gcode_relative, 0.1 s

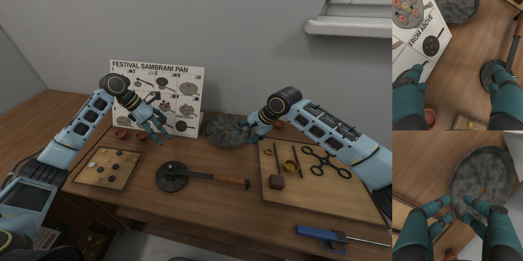R 596 -92 71, 25 25 -93, 66 66 36, 19, tips 19 -18 131, 19 17 131, -19 18 131, -19 -18 131. L 525 236 105, 12 -52 -84, -88 -45 15, 112, tips 19 66 131, 19 -66 131, -19 -66 131, -19 66 131. Base. Head 12 45. Camera 134 18 525, 69 15 -71, 21 -98 0

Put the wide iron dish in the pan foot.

T1 G91 G1 X0.0 Y0.0 Z0.0 A0.0 B0.0 C0.0 S19.5
T2 G91 G1 X7.8 Y-28.8 Z5.2 A3.3 B-5.0 C-8.4 S111.7
